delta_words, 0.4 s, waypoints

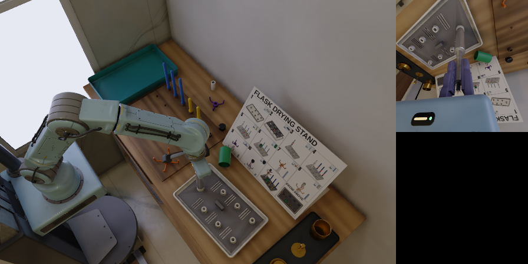R -49 934 464, 1 100 1, -40 0 92, 11. Base. Camera 1145, -4 84 54, 100 5 0

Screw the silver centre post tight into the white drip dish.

R right 8 down 2 near 2 tipaway 1 cw 52 tipleft 1 close 11 B500500500
